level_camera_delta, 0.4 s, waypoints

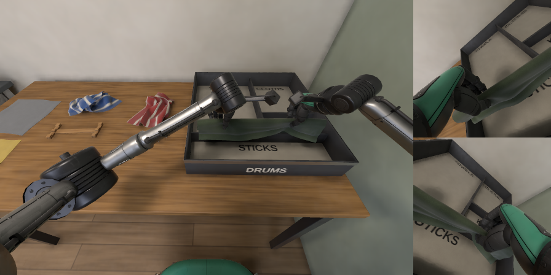R 283 373 410, 0 100 9, 0 -9 100, 3, tips 16 36 123, 21 54 125, 4 55 124, -12 57 121, -27 55 109. L 59 372 410, 0 100 9, 0 9 -100, 10, tips 16 -28 125, 21 -53 126, 4 -54 126, -12 -52 121, -28 -50 110. Base. Head 0 43. Camera 535, 0 74 67, 100 0 0

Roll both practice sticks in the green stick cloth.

R509519505503501500497t501506498i500495498m500500500r500499501l500499500 L509519508503500500490t500488497i500505498m500503498r500501500l500502500 B500500500
